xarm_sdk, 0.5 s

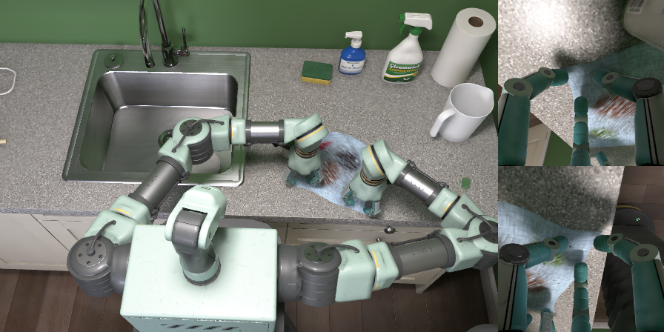R 337 -378 941, 0 0 -100, -88 47 0, 34, tips 0 -25 146, 22 13 147, -21 12 147. L 411 -215 942, 0 0 -100, 100 2 0, 34, tips 0 25 147, 22 -12 147, -22 -12 147. Camera -235 -117 2169, 48 4 -88, 4 -100 -2
right.set_servo_cartesian([337.4, -378.5, 941.2, 180.0, -0.2, -118.0])
right.set_gripper_position(201)
right.move_thumb(0.0, -24.9, 146.4)
right.move_index(21.7, 12.6, 146.5)
right.move_middle(-21.2, 12.1, 146.7)
left.set_servo_cartesian([410.7, -215.0, 941.9, -179.9, -0.1, 91.3])
left.set_gripper_position(205)
left.move_thumb(0.0, 25.2, 146.7)
left.move_index(21.7, -12.5, 146.6)
left.move_middle(-21.7, -12.4, 146.6)

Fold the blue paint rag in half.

right.set_servo_cartesian([336.9, -379.2, 925.5, 180.1, -0.2, -117.8])
right.set_gripper_position(204)
right.move_thumb(0.0, -25.1, 146.4)
right.move_index(22.0, 12.7, 146.6)
right.move_middle(-21.5, 12.2, 146.8)
left.set_servo_cartesian([410.2, -214.4, 926.1, -180.0, -0.1, 91.3])
left.set_gripper_position(204)
left.move_thumb(0.0, 25.0, 146.0)
left.move_index(22.2, -12.9, 146.3)
left.move_middle(-22.2, -12.8, 146.3)
